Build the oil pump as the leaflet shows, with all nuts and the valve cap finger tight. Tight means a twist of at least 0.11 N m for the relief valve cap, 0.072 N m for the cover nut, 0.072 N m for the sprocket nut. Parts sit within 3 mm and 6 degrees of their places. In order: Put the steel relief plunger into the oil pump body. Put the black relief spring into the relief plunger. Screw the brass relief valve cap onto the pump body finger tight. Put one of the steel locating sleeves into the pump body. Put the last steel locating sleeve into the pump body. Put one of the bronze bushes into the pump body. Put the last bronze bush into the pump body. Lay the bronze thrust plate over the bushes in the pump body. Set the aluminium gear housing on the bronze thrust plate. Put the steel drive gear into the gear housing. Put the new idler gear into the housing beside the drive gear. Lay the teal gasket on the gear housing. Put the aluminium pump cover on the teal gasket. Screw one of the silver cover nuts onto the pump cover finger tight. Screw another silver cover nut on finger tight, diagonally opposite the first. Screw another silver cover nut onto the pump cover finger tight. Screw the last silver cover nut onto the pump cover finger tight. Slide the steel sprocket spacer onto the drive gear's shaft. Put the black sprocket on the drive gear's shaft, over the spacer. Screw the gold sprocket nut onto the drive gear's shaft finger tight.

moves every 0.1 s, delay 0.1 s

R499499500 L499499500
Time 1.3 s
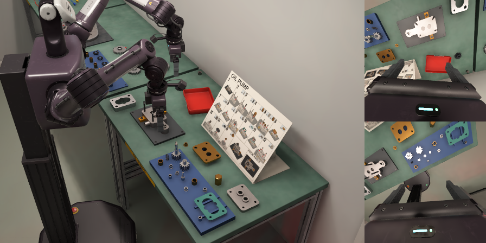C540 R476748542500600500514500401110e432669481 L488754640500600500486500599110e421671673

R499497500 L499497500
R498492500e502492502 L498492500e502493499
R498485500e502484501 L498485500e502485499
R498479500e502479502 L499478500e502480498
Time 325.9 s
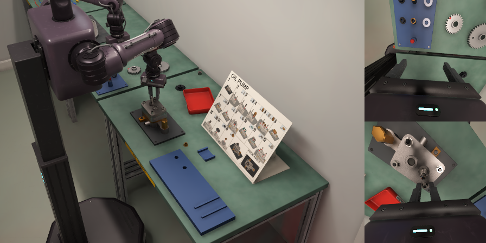C540 R464801648500600500400500506021e479685591 L418780705500600500587500550098e348689712

R500500498500442500500e502503499
R500500498500441500500e499502501
R499500499500443500500e499501501
R499499499500450500500e501503500
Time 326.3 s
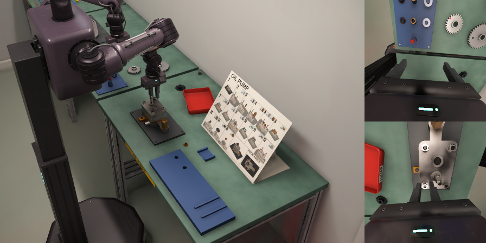C540 R464801648500600500433500426021e480685591 L418780705500600500587500550098e348690712

R500498499500460500479e501504500
R500500498500477500500
hold
R499499498500499500500
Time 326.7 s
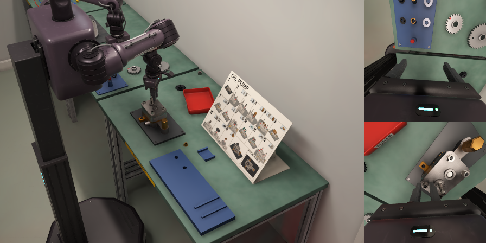C540 R464801648500600500475500403021e480686590 L418780705500600500587500550098e348689712

R499499499
hold
hold
hold
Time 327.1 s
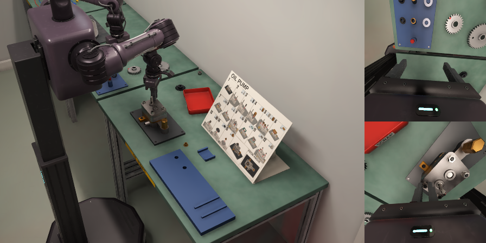C540 R464801648500600500476500403012e480686591 L418780705500600500587500550098e348689712

hold
hold
R500499498500525500500
R499499498500550500500
R499499498500558500500
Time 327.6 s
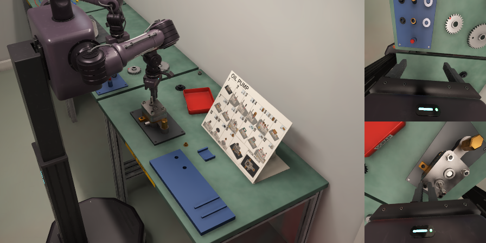C540 R464801648500600500451500413012e482689589 L418780705500600500587500550098e348689712

R499499498500558500500
R499499498500558500500
R499499498501558500500
R499499498501558500500
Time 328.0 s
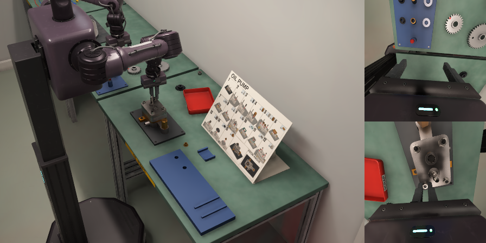C540 R464801648500600500404500472012e483696586 L418780705500600500587500550098e348689712

R499499498500558500500
R499499498500558500500
R499499498500558500500
R498499498500558500500e498507501
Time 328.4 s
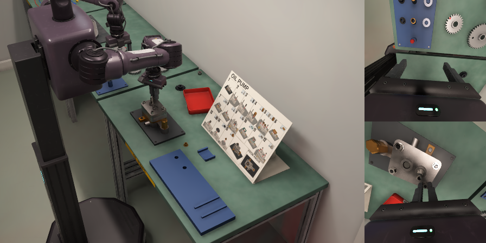C540 R464801648500600500418500558012e485704583 L418780705500600500587500550098e348689712

R498499498500558500500e499500501
R498499498500558500500e499501501
R498499499500558500500e498499503
R498499499500558500500e498501502
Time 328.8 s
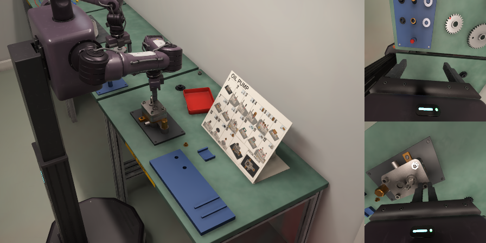C540 R464801648500600500494500600012e485707582 L418780705500600500587500550098e348689712

R498499499501558500500e499500501
R498499499501558500500e499497503
R498499499500558500500e498501503
R498499499500559500500e499502500
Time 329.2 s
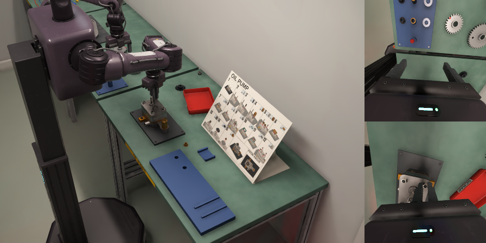C540 R464801648500600500581500558012e484707582 L418780705500600500587500550098e348689712

R499499499501559500500e499501501
R499499499501558500500e499501501
R499499499501557500500e499498503
R499499499501550500500
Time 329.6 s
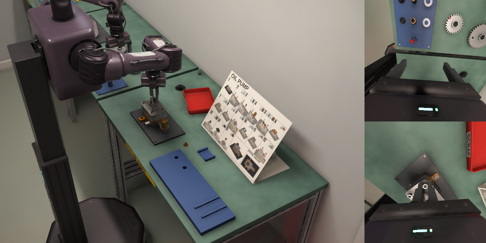C540 R464801648500600500599500484012e484707582 L418780705500600500587500550098e348689712

R499499499501540500510e499506500
R499499499500523500509
hold
hold
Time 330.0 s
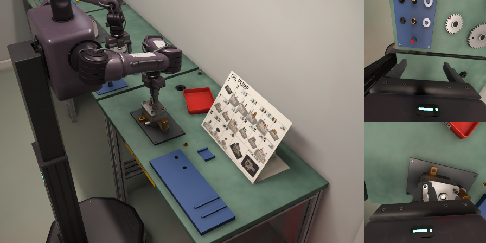C540 R464801648500600500573499431014e484708582 L418780705500600500587500550098e348689712

R500499498501496500500
R500499498501475500500
R500499498500453500500
R500499499500444500500e498483509
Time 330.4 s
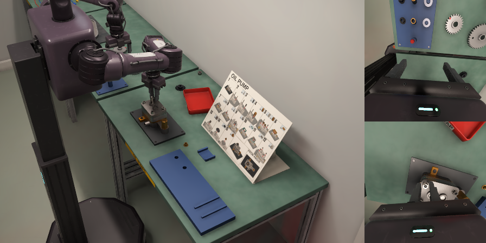C540 R464801648500600500583500444021e485707582 L418780705500600500587500550098e348689712

R500500499500442500500
R499499499500441500500
R499499498500442500500e496482509
R500499498500442500500
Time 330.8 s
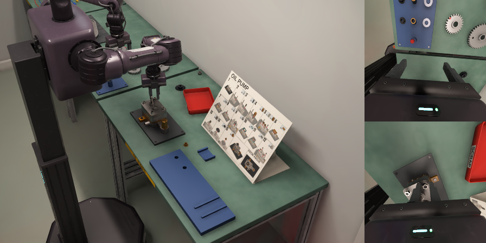C540 R464801648500600500596500528021e484700585 L418780705500600500587500550098e348689712

R500499498500441500500
R500499498500442500500e494481511
R500499499501442500500
R499499499501442500500
